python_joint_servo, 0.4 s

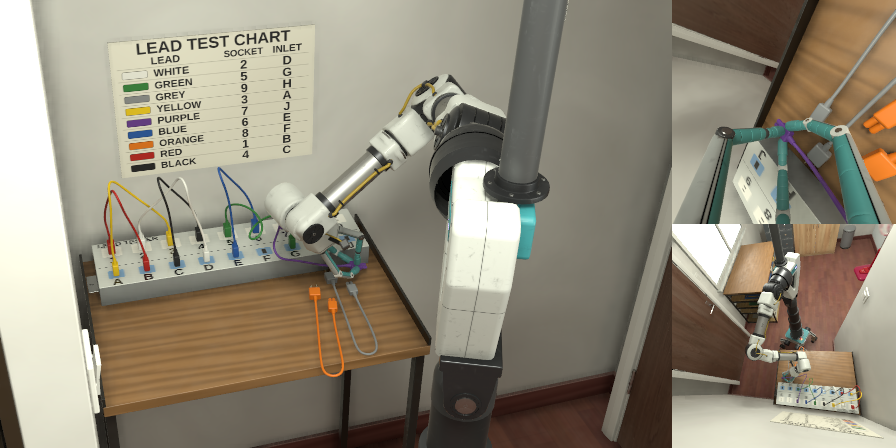R joints 17 75 -60 107 53 -96 13, 231 -608 860, -45 -45 -77, 76 26 -60, 9, tips 0 -5 195, 12 2 198, -15 6 198. Torso joints 518. Base. Camera 100 1110 2116, 8 -83 -56, -99 -12 3
arm.servo_j([0.290, 1.312, -1.042, 1.866, 0.931, -1.671, 0.233])
arm.gripper.move(0.009)
arm.move_thumb(0.000, -0.005, 0.195)
arm.move_index(0.012, 0.002, 0.198)
arm.move_middle(-0.015, 0.006, 0.198)
torso.move(0.518)
base.move(0.000, 0.000, 0.000)

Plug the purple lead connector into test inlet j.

arm.servo_j([0.241, 1.448, -1.022, 1.978, 0.973, -1.530, 0.266])
arm.gripper.move(0.000)
arm.move_thumb(0.000, 0.001, 0.193)
arm.move_index(-0.013, -0.003, 0.189)
arm.move_middle(0.008, -0.005, 0.189)
